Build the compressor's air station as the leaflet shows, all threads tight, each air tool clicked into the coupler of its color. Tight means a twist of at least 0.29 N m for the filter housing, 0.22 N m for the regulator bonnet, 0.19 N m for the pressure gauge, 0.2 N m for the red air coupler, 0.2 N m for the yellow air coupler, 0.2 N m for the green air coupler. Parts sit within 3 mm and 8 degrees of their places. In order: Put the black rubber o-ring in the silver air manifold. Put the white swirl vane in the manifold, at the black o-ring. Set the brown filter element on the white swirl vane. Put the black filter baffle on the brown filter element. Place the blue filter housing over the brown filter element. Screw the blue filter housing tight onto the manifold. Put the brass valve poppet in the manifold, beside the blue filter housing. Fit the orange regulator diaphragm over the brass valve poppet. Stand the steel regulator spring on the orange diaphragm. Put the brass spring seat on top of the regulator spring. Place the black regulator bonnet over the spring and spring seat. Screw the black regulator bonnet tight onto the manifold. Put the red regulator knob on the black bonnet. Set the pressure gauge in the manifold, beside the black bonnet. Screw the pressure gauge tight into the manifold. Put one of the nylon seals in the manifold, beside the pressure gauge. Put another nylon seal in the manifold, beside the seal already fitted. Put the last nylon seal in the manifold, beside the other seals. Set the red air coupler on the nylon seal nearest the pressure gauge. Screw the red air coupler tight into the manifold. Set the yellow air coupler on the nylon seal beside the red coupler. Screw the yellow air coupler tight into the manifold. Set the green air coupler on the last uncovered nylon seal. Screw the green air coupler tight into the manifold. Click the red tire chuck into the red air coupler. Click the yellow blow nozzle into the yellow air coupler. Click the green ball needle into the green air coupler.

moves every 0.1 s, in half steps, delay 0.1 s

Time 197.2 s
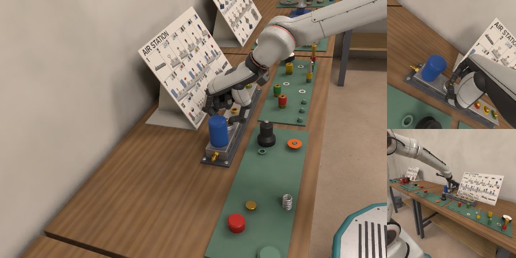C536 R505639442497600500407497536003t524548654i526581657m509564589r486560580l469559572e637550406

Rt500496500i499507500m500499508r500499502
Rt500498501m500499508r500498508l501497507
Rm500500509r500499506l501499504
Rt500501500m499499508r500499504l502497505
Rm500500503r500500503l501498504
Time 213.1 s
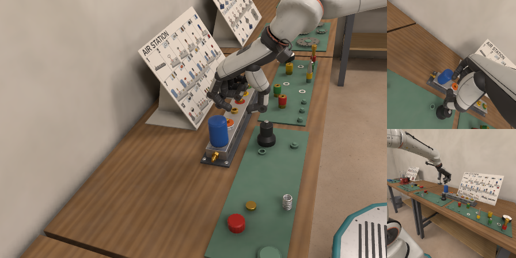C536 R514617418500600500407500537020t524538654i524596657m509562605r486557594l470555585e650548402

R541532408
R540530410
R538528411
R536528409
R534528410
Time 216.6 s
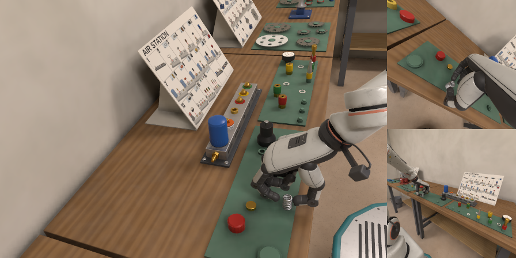C536 R532647370501600499407501537012t524543655i525590657m509562605r486557594l470555585e655548403

Rt500503500i500495500
Rt500504500i500495500
Rt500501500i500498500
Rt500502499i500497498m500500499r500500499l500501499
Rt500505497i501494496m500500496r500500496l501500496
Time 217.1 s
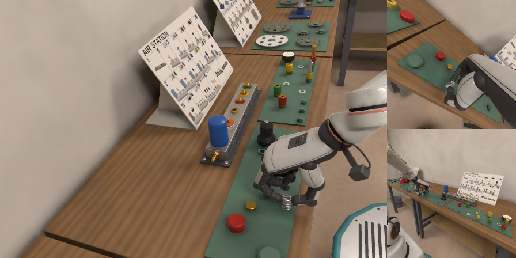C536 R532647370501600499407501537007t524545655i525584657m509562605r486557594l470555585e655548403

Rt501508496i502491495m500499495l501501496
Rm500500495r500500496l501501496
Rt501508497m500500495r500500496l501501496
Ri501492497m500500496r500500496
Rm500500496r500501496l500501497
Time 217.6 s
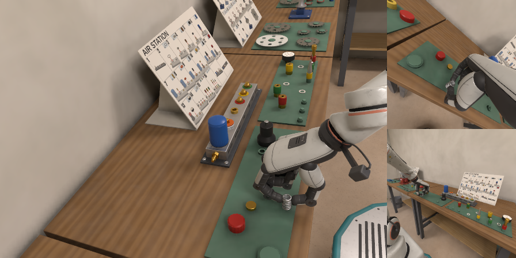C536 R532647370501600499407501537005t524546654i526583656m509562598r486557587l470557579e655548403

Rm500500496r500501496l500501497
Rm500500496r500501496l500501497
Ri502491496m500500496r499501496l500501497
hold
Rm500502498r499502498l500501498
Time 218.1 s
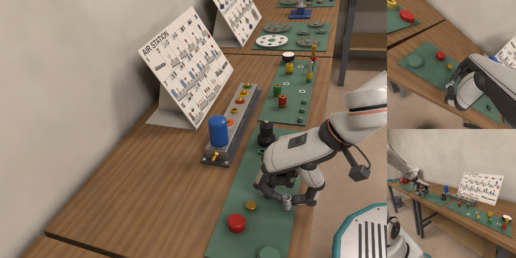C536 R532647370501600499407501537005t524546654i526583657m509562591r486559581l469558574e655548403

hold
R500496502
R500490502m500501499r500502499
R502484501
R502480500
R500478500
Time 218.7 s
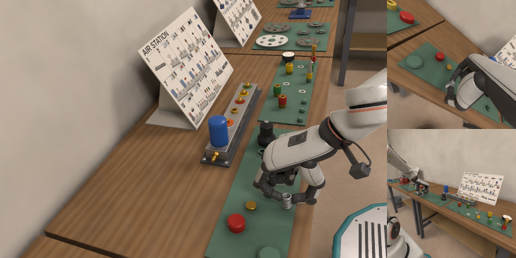C536 R532645370501600499407501537006t524546654i526583657m509564589r486561580l469559572e656548403

R500476500
R500482502
R500490502
hold
hold
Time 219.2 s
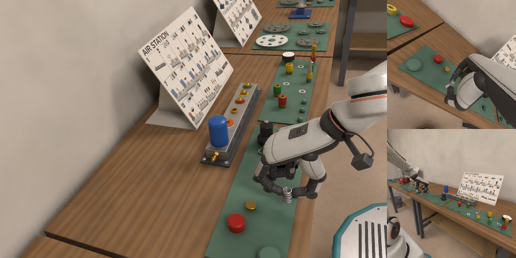C536 R532641370501600499407501537006t524546654i526583657m509564589r486561580l469559572e657548404

hold
R501484504
R498470511
R491464529
R483466549
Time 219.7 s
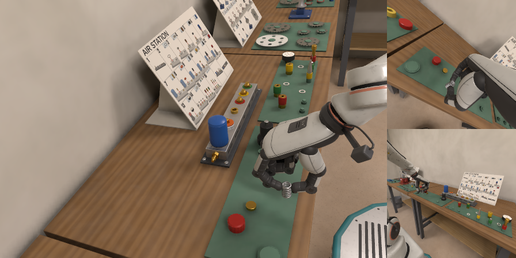C536 R532636371501600499407501537006t524546654i526583657m509564589r486561580l469559572e658549404

R475466568
R469466584
R467466592
R465466595
R464464597502500501500
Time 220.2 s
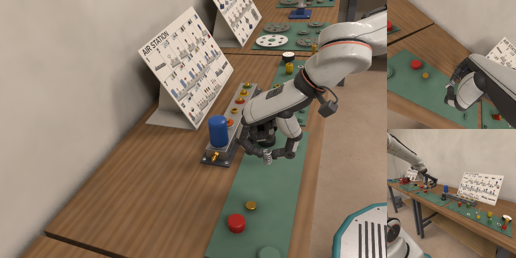C536 R524628392502600499407502536006t524546654i526583657m509564589r486561580l469559572e658549403

R465466595
R466464597
R465466595
R466466597
R467468594
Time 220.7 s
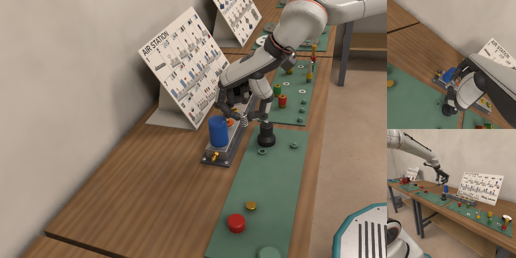C536 R514618418502600499407502536006t524546654i526583657m509564589r486561580l469559572e651548402

R467470592
R469478586
R476510570
R482542554
R491564529
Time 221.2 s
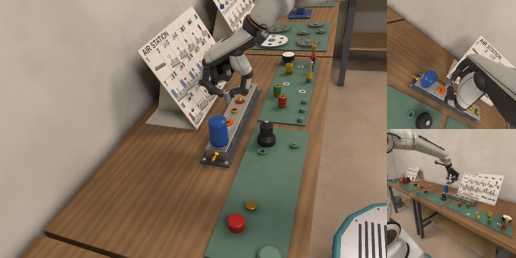C536 R505616440502600499407502536006t524546654i526583657m509564589r486561580l469559572e639549405

R500568508
R504560499t502508498
R502540500
R502520500
hold
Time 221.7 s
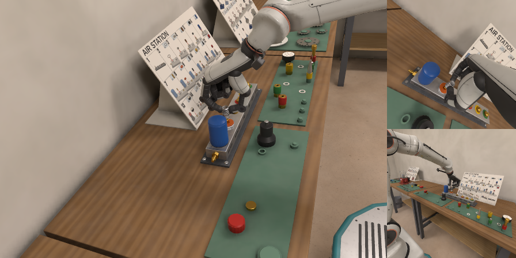C536 R505631443501600500407502536006t525546654i526583657m509564589r486561580l469559572e636550407

hold
hold
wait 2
R501498498
R503498497
hold
